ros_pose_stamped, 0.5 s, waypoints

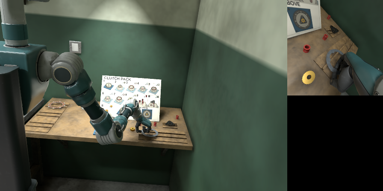R 474 -484 9, -2 7 -100, 25 -97 -7, 4, tips 18 32 106, 18 59 108, 7 44 68, -10 41 61, -21 40 55. Base. Camera -722 -429 757, 92 -3 -38, 0 -100 9
pose: {position: {x: 0.4740, y: -0.4837, z: 0.0093}, orientation: {x: -0.992, y: -0.124, z: 0.007, w: 0.037}}
gripper: {position: 0.0042}
thumb: {thumb_x: 0.0175, thumb_y: 0.0320, thumb_z: 0.1057}
index: {index_x: 0.0182, index_y: 0.0589, index_z: 0.1078}
middle: {middle_x: 0.0067, middle_y: 0.0435, middle_z: 0.0683}
ring: {ring_x: -0.0097, ring_y: 0.0411, ring_z: 0.0606}
little: {little_x: -0.0214, little_y: 0.0402, little_z: 0.0548}
base: {forward: 0.0000, left: 0.0000, turn_left: 0.000}

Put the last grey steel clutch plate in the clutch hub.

pose: {position: {x: 0.4740, y: -0.4844, z: 0.0616}, orientation: {x: -0.992, y: -0.124, z: 0.007, w: 0.036}}
gripper: {position: 0.0000}
thumb: {thumb_x: 0.0176, thumb_y: 0.0363, thumb_z: 0.1044}
index: {index_x: 0.0192, index_y: 0.0529, index_z: 0.1059}
middle: {middle_x: 0.0068, middle_y: 0.0441, middle_z: 0.0657}
ring: {ring_x: -0.0097, ring_y: 0.0419, ring_z: 0.0585}
little: {little_x: -0.0216, little_y: 0.0410, little_z: 0.0530}
base: {forward: -0.0001, left: 0.0001, turn_left: 0.001}
